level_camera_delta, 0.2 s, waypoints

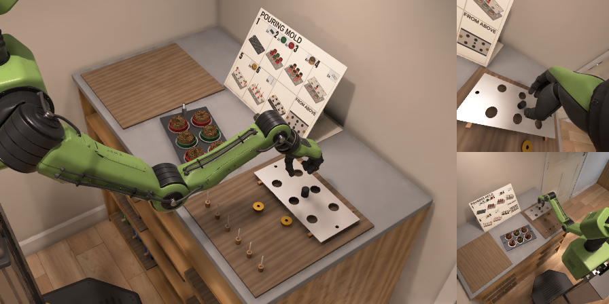R 207 994 964, 0 100 0, 93 0 36, 34, tips 15 22 124, 23 71 126, 6 71 125, -10 40 66. Base. Camera 1120, 1 69 72, 100 -1 0

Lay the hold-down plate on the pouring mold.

R515531503500500500501t500500500i500500500m501500500r500500501 B500500500
